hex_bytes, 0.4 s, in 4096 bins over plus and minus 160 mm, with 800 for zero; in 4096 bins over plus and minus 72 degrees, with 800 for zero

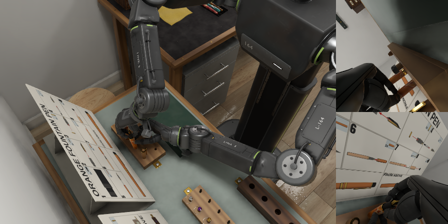R -114 806 489, 11 99 2, -98 11 18, 8, tips 11 28 104, 20 51 104, 5 47 104, -9 34 50, -18 33 45. L -98 848 494, -90 14 -40, 41 1 -91, 0, tips 13 -32 104, 14 -46 105, 5 -37 59, -8 -35 52, -18 -34 47. Base. Camera 917, 0 81 58, 100 0 0

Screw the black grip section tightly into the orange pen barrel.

8018008068097FD2E1C0580B79980680083D7FF80085580C8057FF8267FC8008198007F6802800800800FFF8008008008008008008017FE7EA800800800800800800800800800
